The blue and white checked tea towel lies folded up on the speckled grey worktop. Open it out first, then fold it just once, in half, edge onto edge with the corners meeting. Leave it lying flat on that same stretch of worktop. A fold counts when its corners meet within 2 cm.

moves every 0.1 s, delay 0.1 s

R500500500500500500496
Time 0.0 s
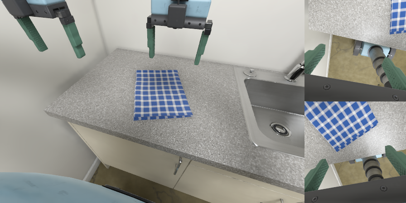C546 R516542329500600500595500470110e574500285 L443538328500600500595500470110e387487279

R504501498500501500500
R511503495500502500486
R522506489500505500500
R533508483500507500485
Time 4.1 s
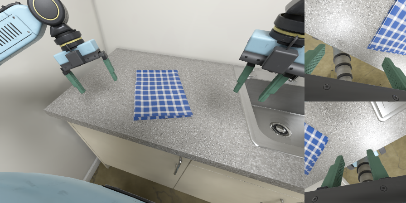C546 R561553307500600500580500440044e618507260 L460570333530594483594474519110e384544300

L534498499503505508500e530490528
L531497499505505508500e530486525
L526496499506504508500e526485520
L522496499506503508500e524483517
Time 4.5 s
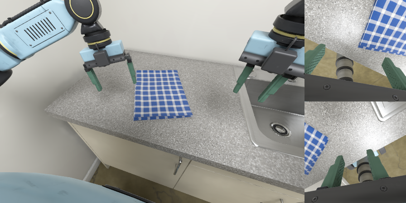C546 R561554307500600500580500440044e618507260 L473569333518597486598484512110e397541313

L518496499506502508500e522483514
Re500499500 L515496500506502507500e519484511
L512496500505502506500e515487508
L508497500504501505500e513490506
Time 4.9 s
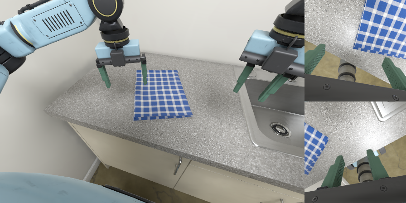C546 R561553307500600500580500440044e618507260 L482567333504600496600496506110e407533319

L505497500503501503500e507491503
L503499500502500502500
hold
hold
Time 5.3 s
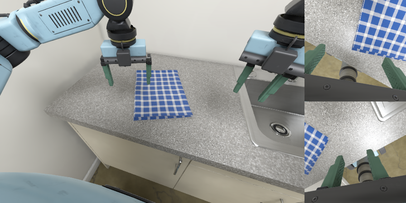C546 R561553307500600500580500440044e618507260 L484566333500600500600500506110e412529321

L500500500
hold
L500500500500500500495
L504503499
L510507498500500500481
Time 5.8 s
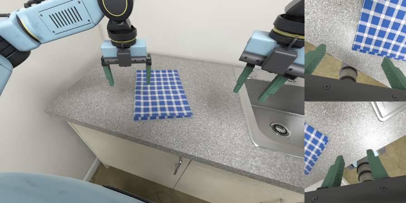C546 R561553307500600500580500440044e618507260 L484566333500600500600500506105e412529321

L519513496
L527519495500500500477
L532523494
L534525493500500499477
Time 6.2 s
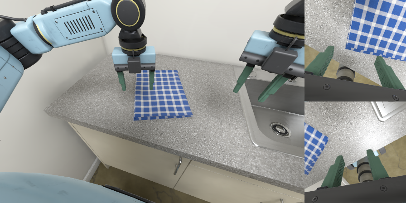C546 R561553307500600500580500440044e618507260 L492572331500600500600500506072e418532324

L534524493
L531523493500500500490
L524518494
L517512496
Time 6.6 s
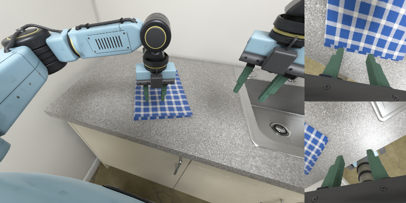C546 R561553307500600500580500440044e618507260 L506582328500600500600500506044e431537327

L508506499
L502502500
hold
hold
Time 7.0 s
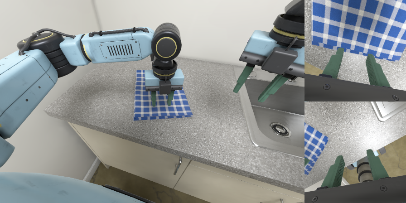C546 R561553307500600500580500440044e618507260 L510586327500600500600500506044e436539328

L502505499
L504511499
L505516499
L505518499e503505500
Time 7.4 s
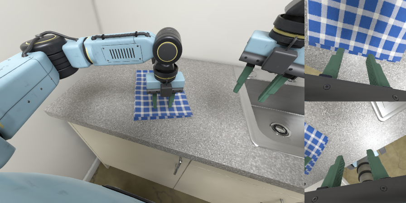C546 R561553307500600500580500440044e618507260 L512589327500600500600500506044e436540328

L503515499
L500509500
hold
L500501500
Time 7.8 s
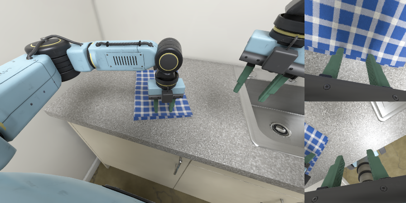C546 R561553307500600500580500440044e618507260 L512594326500600500600500506044e437542328

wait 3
L500501499
L500502500
L500502500
L500502500
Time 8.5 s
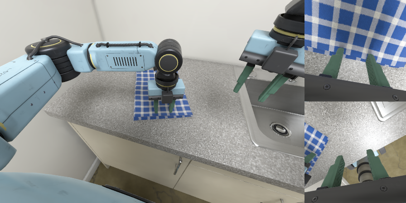C546 R561553307500600500580500440044e618507260 L513595326500600500600500506044e437542327

L500503500
hold
L500502500
L500502500
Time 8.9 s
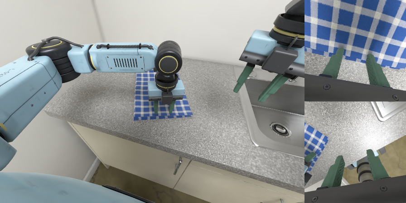C546 R561553307500600500580500440044e618507260 L513596326500600500600500506044e437543327

L500502500
L500502500
L500503500
L500503500
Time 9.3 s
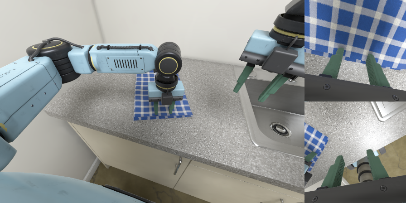C546 R561553307500600500580500440044e618507260 L513597326500600500600500506044e437543327

L500502500
L500502500
L500502500
L500503500
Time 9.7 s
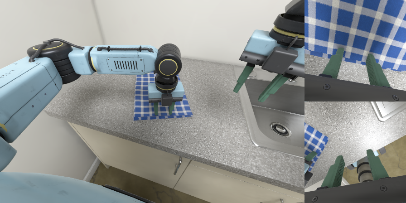C546 R561553307500600500580500440044e618507260 L513598326500600500600500506044e437544327

hold
L500502500
L500503500
L500500500
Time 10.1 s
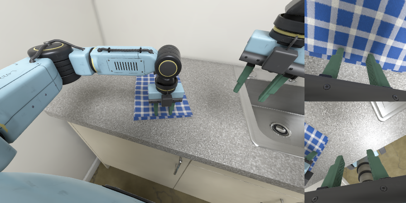C546 R561553307500600500580500440044e618507260 L513598326500600500600500506044e437544327

hold
hold
hold
hold
hold
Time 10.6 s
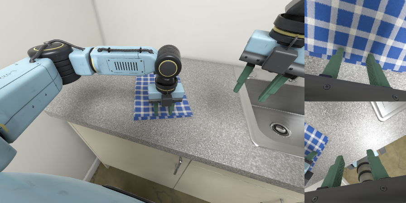C546 R561553307500600500580500440044e618507260 L513598326500600500600500506044e437544327

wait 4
L501501500500500500490
L501501500500500500490
L502500500500500500490
L502500500500500500490
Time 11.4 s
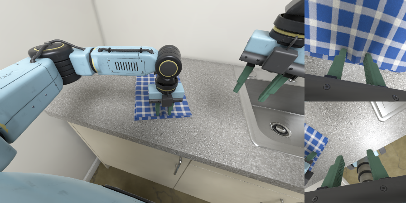C546 R561553307500600500580500440044e618507260 L513598326500600500600500506027e437544327

L502501500500500500490
L502501500500500500490
L501500500500500500493
L501500500500500500493
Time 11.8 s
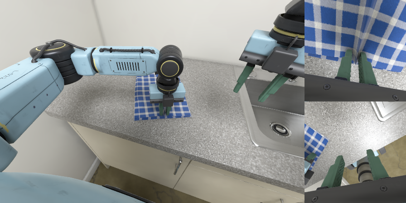C546 R561553307500600500580500440044e618507260 L514598326500600500600500506014e438544327

hold
L500501500500500500495
hold
hold
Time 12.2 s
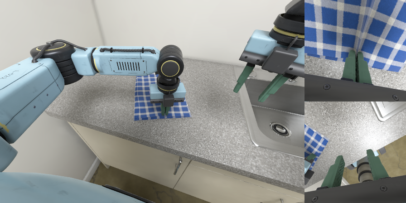C546 R561553307500600500580500440044e618507260 L514598326500600500600500506002e439544327

L497497502
L493492505
L489485509
L485478513500501500500
L482470518500503500500
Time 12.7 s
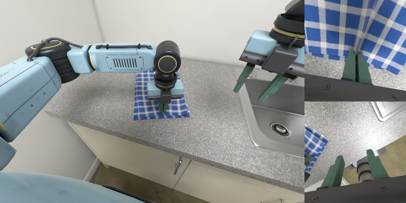C546 R561553307500600500580500440044e618507260 L512596328500600500600500505002e436543327

L482464523500505500500
L485460526500508500500
L488458528500510500500
L490457529501512500500
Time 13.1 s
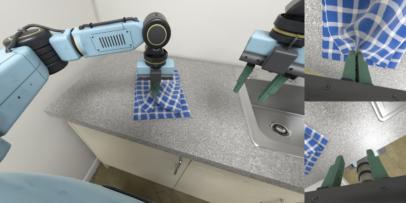C546 R561553307500600500580500440044e618507260 L504580338501600500600499498002e430535327

L490458530501513500500e502471499
L490461534502513500500e501466497
L489465538504513500500
L488472541507514500500
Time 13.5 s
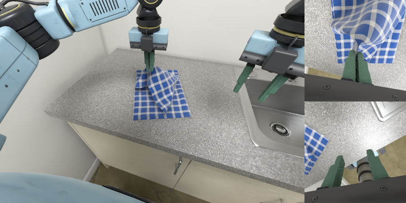C546 R561553307500600500580500440044e618507260 L499562352500600501598500480002e430523326

L487477545509514499500
L485481548510514499500
L484484551511515499500
L484486552512515500500
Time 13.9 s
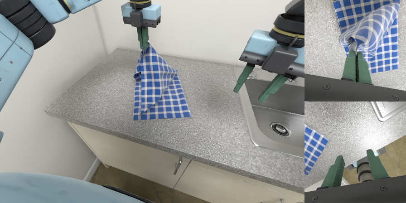C546 R561553307500600500580500440044e618507260 L493551371502599512592503460002e431518326

L484488551513514500500
L484491547514514501500e501495499
L483496544514513502500
L481501541514512503500
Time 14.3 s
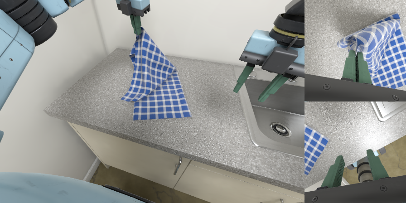C546 R561553307500600500580500440044e618507260 L486546393506596528581512442002e433516325

L481506537514511505500
L480509535515511505500
L480511533516511505500
L481514531515510505500
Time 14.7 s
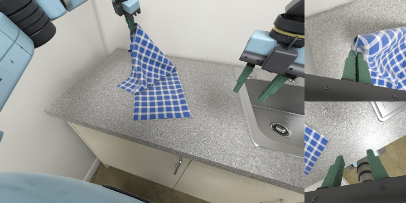C546 R561553307500600500580500440044e618507260 L478547409507589546568529433002e431518326

L482519529513509506500
L485525524511508505500
L489532519510507504500
L490541515507506504500
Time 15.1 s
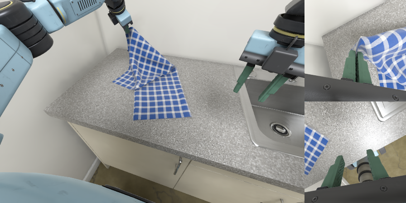C546 R561553307500600500580500440044e618507260 L470555421508579561555547431002e426525326

L493546511505504504500
L495548508504503504500
L496549506504503503500
L496542505503503502500
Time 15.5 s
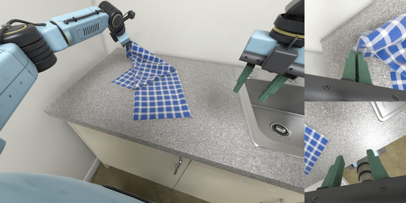C546 R561553307500600500580500440044e618507260 L467574427508574567547556432002e424535326

L496534504502502502500e503512501
L498523503501501502500
L499513502501501501500
L500507500
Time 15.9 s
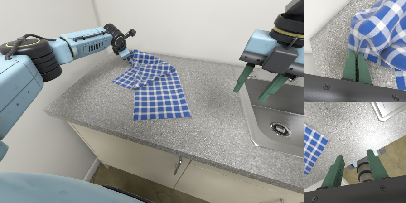C546 R561553307500600500580500440044e618507260 L466589428508572569543560432002e425542325

L500502500
hold
hold
hold
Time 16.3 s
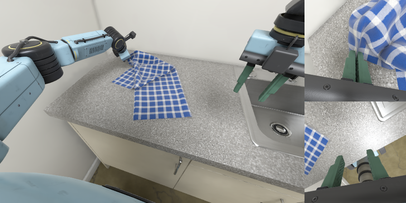C546 R561553307500600500580500440044e618507260 L466591429508572569542560432002e425543325

hold
R499500500 L500499500500500500510
R498500501 L500498500500500500532
R495500502 L500496500
R491501503500501500500 L500494500500500500520
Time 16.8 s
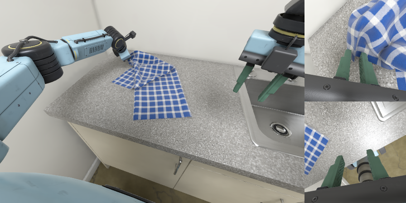C546 R561553307500600500580500440044e618506261 L466591429508572569542560432024e425542325

R484504505500505500500 L500492499
R476508508500509500500 L499492497
R467512511500512500500 L499492496
R461514512500514500500 L499491496
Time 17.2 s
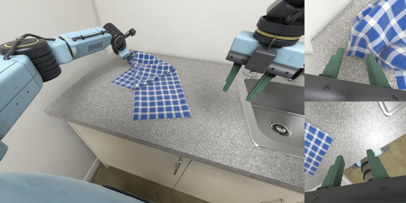C546 R554555310500600500576500435044e613506266 L466587428508572569542560432044e424541325

R460514513500515500500e469496524 L500490496
R459514513501516500500 L500490495
R459514513501516500500 L499491495
R459515513500516501500 L499492495
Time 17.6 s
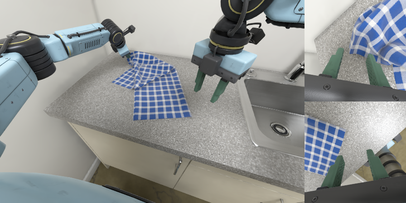C546 R539560314500600500561500421044e600505276 L466584426508572569542560432044e421539324

R460515514500516501500 L499491495
R461514513501515500500 L499491494499499500500
R466514510501512500500 L499495489496497499500
R473514509500510500500 L499499482492494499500
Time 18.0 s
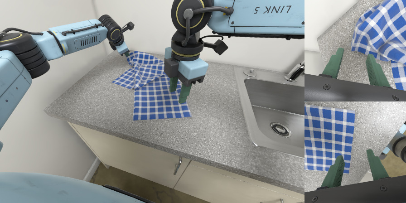C546 R519568321500600500538500407044e583508285 L465580424508572569543560432044e418537324

R480513507500508501500 L499503475489491498500
R485512505501506501500 L499505471487490497500
R487512504501505500500 L498506469485489497500
R486512504500504500500 L498506469484489497500
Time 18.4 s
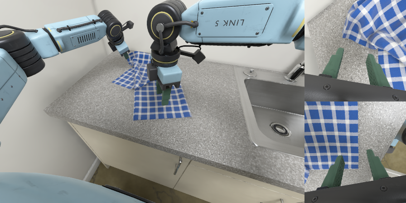C546 R509574324500600500526500403044e574511289 L464580414503581558553548430044e416536323

R486512505500505500500 L499507468484488497500
R487512505500505500500e485504503 L499506468485488497500e498496499
R487512504500505500500 L499506468485489497500e498496500
R486512504501505500500 L499505468485489497500
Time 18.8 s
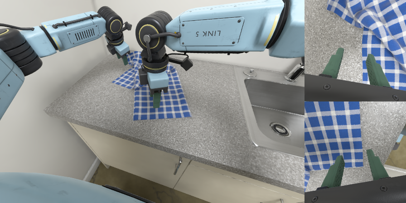C546 R504578326500600500519500402044e567513290 L464583402499591541566532431044e415535322

R486513505501505500500 L499506467484488497500
R487513505500505500500 L499506468484488497500
R487512504500504500500 L499505469485489497500
R488510504500504501500 L500504471487490498500
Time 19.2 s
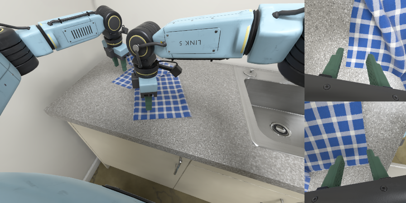C546 R498584328500600500512500401044e560517291 L463585388498598519578514439044e413535322

R491508503500503501500 L500503479490493498500
R494506502500502500500 L500502487493495499500
L500501493
hold
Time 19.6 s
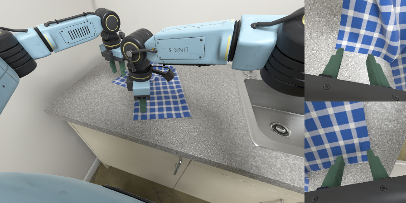C546 R493588329500600499506499400044e556520292 L463587377500600502586501449044e411536321

hold
hold
R498505501 L497507501499500499500
R496510502501501500500 L495514501499499499500
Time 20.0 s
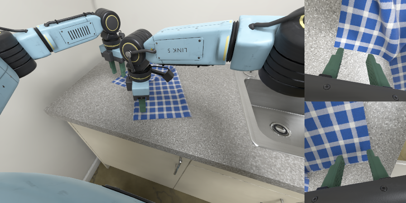C546 R493588329500600500506500400044e556520292 L463587376499600500587501450044e411536321

R494515503 L493521502
R493518503 L493524502500499500500
R495516502 L495520501500499500500e498505499
R498511501 L498512501
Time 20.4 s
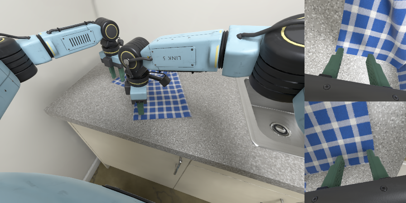C546 R491594330500600500505500400044e553524292 L460595376500600499587499451044e410540320

R501506500 L500505500
hold
R500500500
hold
